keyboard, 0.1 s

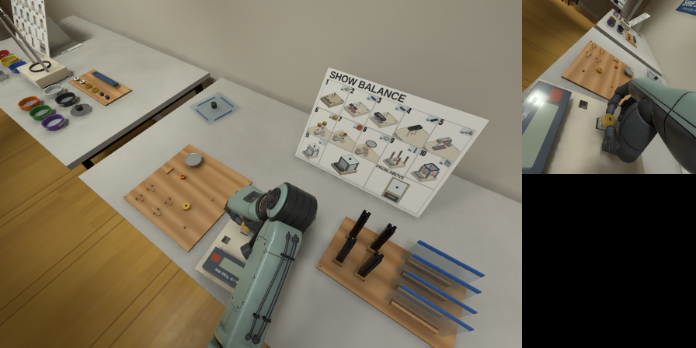R -54 609 293, 0 100 -1, -66 1 75, 7, tips 16 38 129, 29 74 131, 8 53 89, -13 49 79. Base. Camera 661, -2 79 61, 100 3 0

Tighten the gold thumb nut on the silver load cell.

> x7 thumb 1 0 0 index -1 0 0
